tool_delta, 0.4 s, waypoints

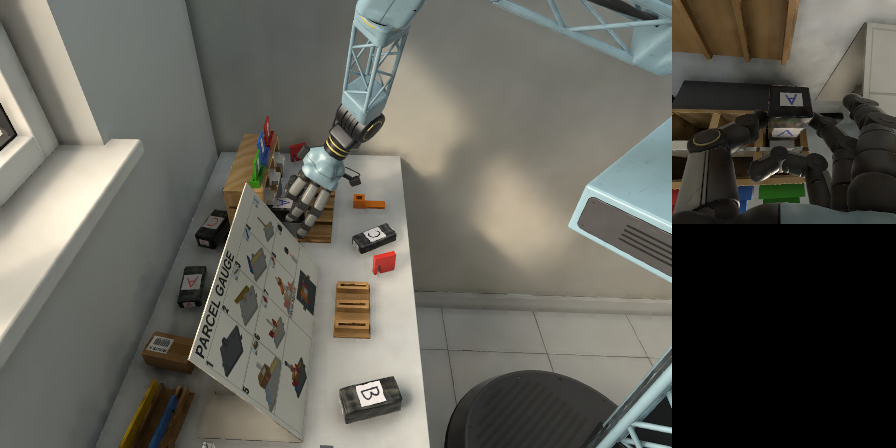R -108 717 878, -57 82 -6, 2 -6 -100, 49, tips 0 -32 174, 30 86 178, 0 39 182, -30 -25 119. Base. Camera 840, 0 67 74, 100 0 0

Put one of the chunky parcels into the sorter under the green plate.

R480498514500500501486t500508498i500500500m500487497r500500501
